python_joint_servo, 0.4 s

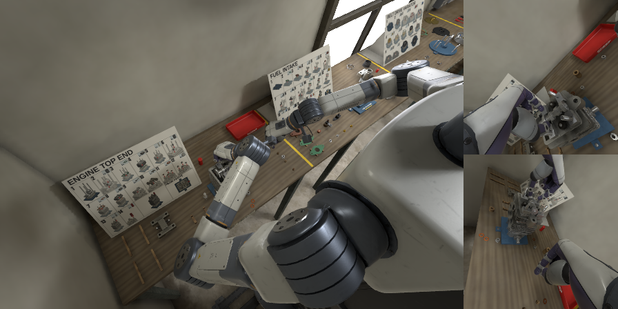R joints 48 49 -87 112 39 -40 23, 432 -103 172, 0 0 -100, 61 79 0, 0, tips 8 53 120, 18 43 121, 6 46 65, -10 43 56, -22 42 51. L joints 22 27 -56 120 -3 -97 54, 447 116 222, 0 20 -98, -100 -2 -1, 12, tips 16 -28 124, 16 -66 125, 7 -44 66, -10 -42 58, -22 -41 53. Torso joints 938. Base. Camera 88 344 950, 44 -31 -84, -58 -82 0
right.servo_j([0.845, 0.863, -1.516, 1.961, 0.687, -0.691, 0.398])
right.gripper.move(0.000)
right.move_thumb(0.008, 0.053, 0.120)
right.move_index(0.018, 0.043, 0.121)
right.move_middle(0.006, 0.046, 0.065)
right.move_ring(-0.010, 0.043, 0.056)
right.move_little(-0.022, 0.042, 0.051)
left.servo_j([0.392, 0.478, -0.971, 2.095, -0.053, -1.699, 0.935])
left.gripper.move(0.012)
left.move_thumb(0.016, -0.028, 0.124)
left.move_index(0.016, -0.066, 0.125)
left.move_middle(0.007, -0.044, 0.066)
left.move_ring(-0.010, -0.042, 0.058)
left.move_little(-0.022, -0.041, 0.053)
torso.move(0.938)
base.move(0.000, 0.000, 0.000)

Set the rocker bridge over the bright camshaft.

right.servo_j([0.845, 0.862, -1.515, 1.963, 0.685, -0.693, 0.400])
right.move_thumb(0.016, 0.060, 0.118)
right.move_index(0.019, 0.037, 0.118)
right.move_middle(0.006, 0.046, 0.063)
right.move_ring(-0.011, 0.043, 0.056)
left.servo_j([0.380, 0.589, -0.841, 2.211, 0.074, -1.708, 0.893])
left.gripper.move(0.013)
left.move_thumb(0.015, -0.027, 0.124)
left.move_index(0.015, -0.066, 0.125)
left.move_middle(0.006, -0.044, 0.073)
left.move_ring(-0.010, -0.041, 0.064)
left.move_little(-0.022, -0.040, 0.058)
